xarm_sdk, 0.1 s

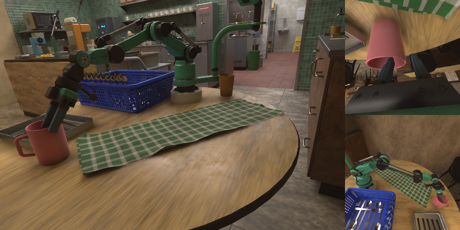R 368 -446 102, 36 -50 -79, 81 59 0, 36. Camera 868 -243 278, -91 18 -36, 22 97 -8
arm.set_servo_cartesian([368.0, -445.8, 102.1, 179.8, 37.9, 125.9])
arm.set_gripper_position(400)

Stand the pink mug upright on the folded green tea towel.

arm.set_servo_cartesian([373.5, -453.8, 89.6, 179.8, 38.0, 125.9])
